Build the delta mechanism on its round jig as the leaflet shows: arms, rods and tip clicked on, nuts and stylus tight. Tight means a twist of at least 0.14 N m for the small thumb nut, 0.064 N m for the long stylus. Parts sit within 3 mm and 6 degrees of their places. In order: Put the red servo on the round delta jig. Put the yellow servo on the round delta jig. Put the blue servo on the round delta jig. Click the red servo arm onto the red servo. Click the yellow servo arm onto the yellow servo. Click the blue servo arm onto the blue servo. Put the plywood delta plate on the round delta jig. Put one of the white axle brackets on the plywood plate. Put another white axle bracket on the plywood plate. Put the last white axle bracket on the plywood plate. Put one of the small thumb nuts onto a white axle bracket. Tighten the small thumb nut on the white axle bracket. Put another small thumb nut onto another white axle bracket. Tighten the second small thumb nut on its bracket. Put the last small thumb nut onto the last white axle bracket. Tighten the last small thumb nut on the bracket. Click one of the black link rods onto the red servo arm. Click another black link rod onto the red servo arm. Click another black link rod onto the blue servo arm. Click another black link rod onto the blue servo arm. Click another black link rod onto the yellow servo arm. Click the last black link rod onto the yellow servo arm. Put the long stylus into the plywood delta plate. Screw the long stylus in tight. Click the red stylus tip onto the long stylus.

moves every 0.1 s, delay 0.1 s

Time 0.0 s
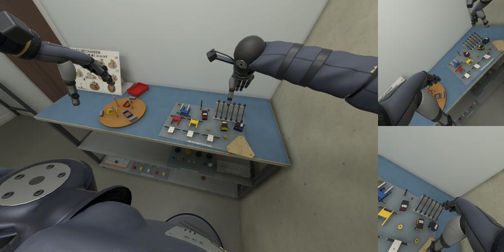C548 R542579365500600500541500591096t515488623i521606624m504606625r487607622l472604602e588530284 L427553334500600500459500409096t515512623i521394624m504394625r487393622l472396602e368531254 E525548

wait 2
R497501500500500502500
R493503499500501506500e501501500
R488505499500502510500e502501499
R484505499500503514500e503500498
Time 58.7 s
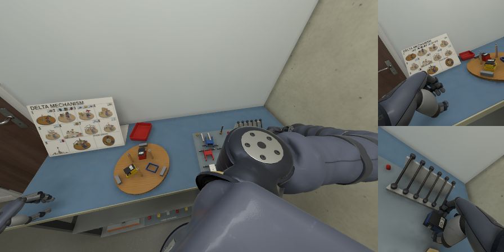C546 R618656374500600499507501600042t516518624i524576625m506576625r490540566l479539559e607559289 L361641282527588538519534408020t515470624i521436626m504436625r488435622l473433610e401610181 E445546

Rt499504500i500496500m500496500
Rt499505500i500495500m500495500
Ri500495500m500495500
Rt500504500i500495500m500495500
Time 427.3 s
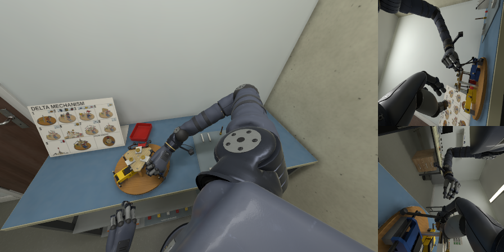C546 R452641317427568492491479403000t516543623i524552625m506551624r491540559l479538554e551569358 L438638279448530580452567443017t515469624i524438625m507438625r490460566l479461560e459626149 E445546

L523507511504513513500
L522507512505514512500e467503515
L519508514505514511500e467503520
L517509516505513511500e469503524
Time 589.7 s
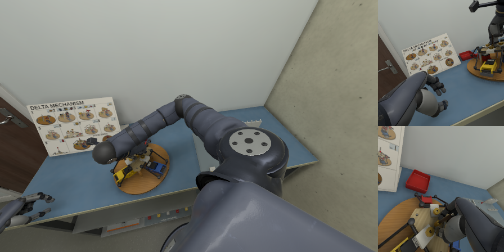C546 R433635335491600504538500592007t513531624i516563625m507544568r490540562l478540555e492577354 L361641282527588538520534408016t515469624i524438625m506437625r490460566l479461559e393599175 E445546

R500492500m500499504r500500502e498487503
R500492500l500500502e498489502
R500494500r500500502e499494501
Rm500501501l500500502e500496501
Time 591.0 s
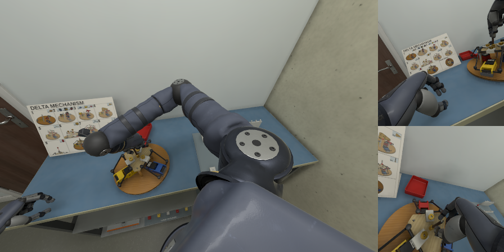C546 R433622335491599504538500592008t514531624i516563625m506543574r490540566l479539560e490561356 L361641282527588538520534408016t515469624i524438625m506437625r490460566l479461559e394600175 E445546

R500488500e498483499
R500495500
hold
hold
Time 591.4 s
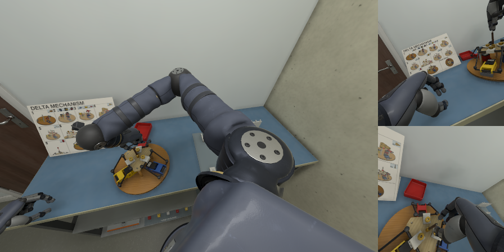C546 R433616335491600504538499592008t514531624i516563625m506543574r490540566l479539560e489553356 L361641282527588538520534408016t515469624i524438625m506437625r490460566l479461559e394600175 E445546

hold
Rt501497501i499504501m500500502
Rt500485503i500517503m499500515
Rt500470502i502530502m498517538
Rt500464499i506534499m499549547
Rt501471496i506524496m500561534
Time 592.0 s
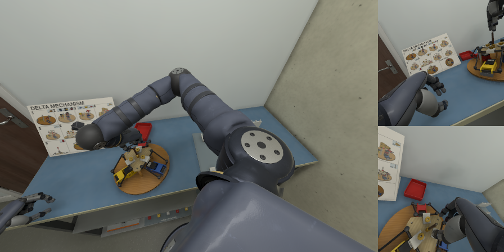C546 R433616335491600504538499592030t514517627i516580628m505544591r490540566l479539560e489553356 L361641282527588538520534408016t515469624i524438625m506437625r490460566l479461559e394600175 E445546

Ri506514496m502541514
Rm502523501
hold
Rt500499500
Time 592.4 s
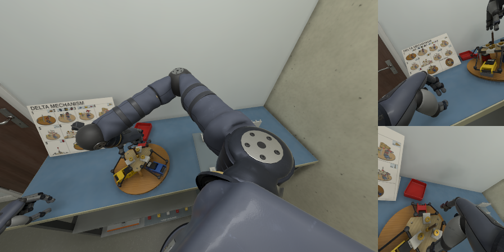C546 R433616335491600504538499592096t515489623i523601626m506601626r490540566l479539560e489553356 L361641282527588538520534408016t515469624i524438625m506437625r490460566l479461559e394600175 E445546

hold
hold
hold
hold
R508494504500497500500t500512502i501495500m500492500e511490505
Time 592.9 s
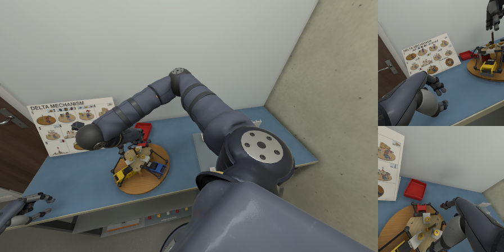C546 R433616335491600504538499592096t515488623i523602626m506606626r490540566l479539560e489553356 L361641282527588538520534408016t515469624i524438625m506437625r490460566l479461559e394600175 E445546

R518488509500493500500t500517502i501491500m500488500e523485509
R533490517500488499500t500515501e543488515
R545497524500485499500t500510499m500489499e559494516
R550503528501484499500t500509500i500494499m500489500e572498515
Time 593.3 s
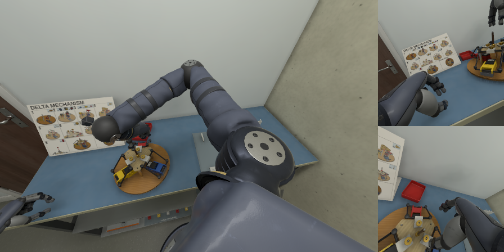C546 R444612340491600503526499597075t515504625i524592626m506595626r490540566l479539560e500548360 L361641282527588538520534408016t515469624i524438625m506437625r490460566l479461559e394599175 E445546

R549506529501483499500t500513500i500490500m500488500e578503508
R548507529501483499500t500513500i500489500m500488500e582506499
R547507529501484499500t500510500i500490500m500488500
R547508529501484499500t500509500i500489500m500488500
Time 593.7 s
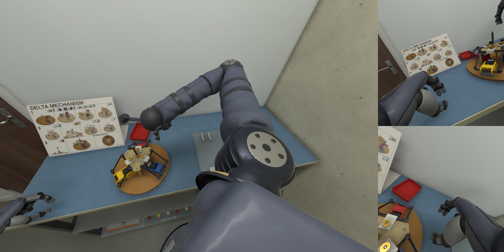C546 R464615353492600502501498600049t515518625i524582626m506580625r490540566l479539560e533549363 L361641281527588538520534408016t515469624i524438625m506437625r490460566l479461559e393600175 E445546

R548508529501484499500t500509500i500488500m500488500
R549508529501484499500t500509500i500487500m500493500
R549508528501484499500t500503500i500493500m500495500
R549508527502483499500i500498500m500499500e563513444
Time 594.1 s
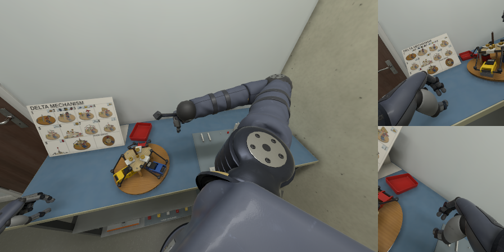C546 R485618365493600501476497597025t515528625i524568626m506568625r490540566l479539560e570556350 L361641282527588538520534408016t515469624i524438625m506437625r490460566l479461559e393600175 E445546

R549509526502483499500t500506498i499496499m500495499r500500499l500500499e552510444
R550509524501483500500t500502500i500498500m500498500r499500500l500499500e540504447
R551508522501483500500t500505499i500496499m500498499r500500499
R552508520502483500500t500507498i500495499m500497499r500500497l500500498e523489460
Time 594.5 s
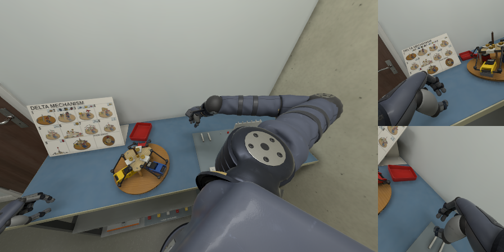C546 R506622376494600501453496588019t515531624i524564626m506564625r490540566l479539559e593560327 L361641282527588538520534408016t515469624i524438625m506437625r490460566l479461559e393600175 E445546

R552508519502483500500t500499500i500501500m500500501r500500501l500501500e516483471
R548507517501485500500m500501501r500500501l500500501e509481480 Le500501500
R543506515502486500500i500503501e505487487 Le500501501
R542507514502486500500i500501500e506508485
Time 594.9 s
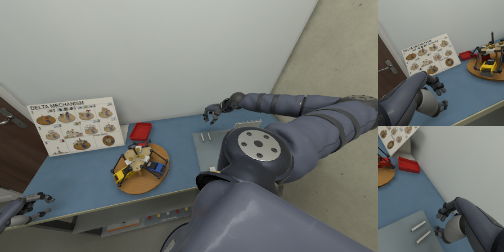C546 R528626384493600501434495575018t515531624i524564625m506564626r490540566l479539560e601553314 L361641282527588538520534408016t515469624i524438625m506437625r490460566l479461559e393600175 E445546

R546509514501485499500e505528485
R547512513501484500500
R547519513501483500500
R544527512502483500500
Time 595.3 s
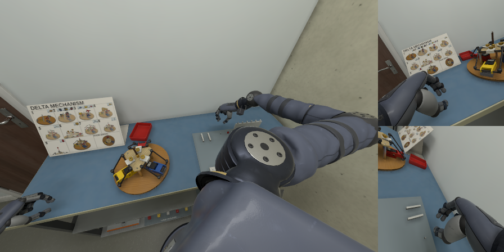C546 R548630390493600502419493558020t515530624i524564625m506565626r490540566l479539560e602561308 L361641282527588538520534408016t515469624i524438625m506437625r490460566l479461559e393600175 E445546

R537536510502482500500
R528542508502483500500e485534517
R517540505501486500500e484530517
R509532502501490500500
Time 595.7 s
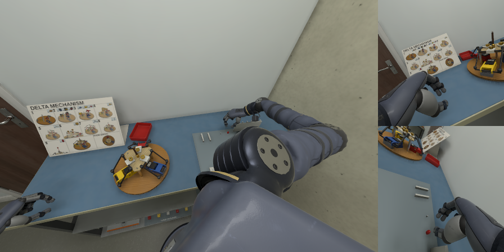C546 R562646394491600502407491536020t515530624i524564625m506565626r490540566l479539560e598576312 L361641282527588538520534408016t515469624i524438625m506437625r490460566l479461559e394600175 E445546

R504521501501493499500
R501512500501496499500
R500505500
hold
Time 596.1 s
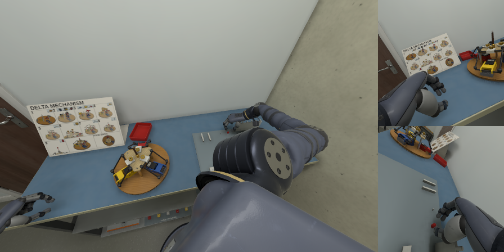C546 R564655395491600503404491527020t515530624i524564625m506565626r490540566l479539560e594582317 L361641282527588538520534408016t515469624i524438625m506437626r490460566l479461559e394600175 E445546

hold
R500501500499500499500
R500503500
R500509501
R500515500
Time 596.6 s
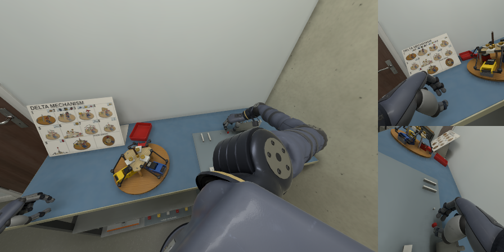C546 R564655395492600502404492527020t515530624i524564625m506565626r490540566l479539560e593583317 L361641282527588538520534408016t515469624i524438625m506437625r490460566l479461559e394600175 E445546

R500513500
R500508500
hold
hold
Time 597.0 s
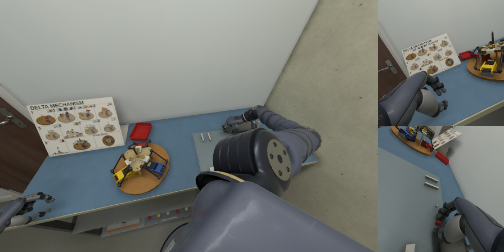C546 R564660395492600502404492527020t515530624i524564625m506565626r490540566l479539560e591585318 L361641282527588538520534408016t515469624i524438625m506437625r490460566l479461559e394600175 E445546

R500500499500499500500
hold
hold
Rt500503500i500496500m500495500
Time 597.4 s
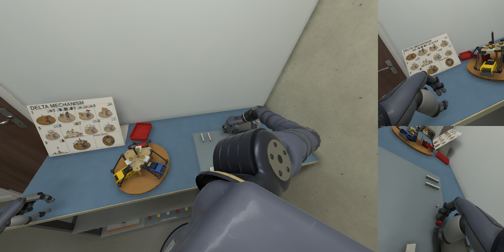C546 R564660395492600502404492527020t515530624i524564625m506565626r490540566l479539560e591585319 L361641282527588538520534408016t515469624i524438625m506437625r490460566l479461559e394600175 E445546

Rt500504500i500495500m500494500
hold
Rt500504500i500495500m500494499
Rt500503500i500495500m500494500
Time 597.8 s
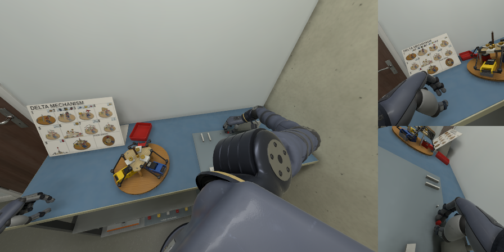C546 R564661395492600502404492526011t515533624i524560625m506559626r490540566l479539560e591585319 L361641282527588538520534408016t515469624i524438625m506437626r490460566l479461559e394600175 E445546

Rt500503500i500495500
R500500500t499499500i500495500m500499500
Rt499500500i500497500m500498499
Rt500507498i499498499m500496498r500500499l500500499
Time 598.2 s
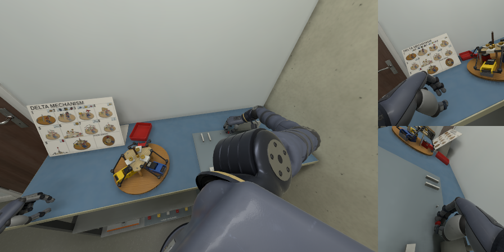C546 R564660395492600502404492527006t515534625i524555626m506555626r490540566l479539560e591585319 L361641282527588538520534408016t515469624i524438625m506437625r490460566l479461559e394600175 E445546

Rt501513496i499497498m499494497r500500497l501500497
Rt501510497i499498498m500496498
Rt501510497i499496498m500495498r500500497l501501497
Ri499495498m500495498r500500497l501500497
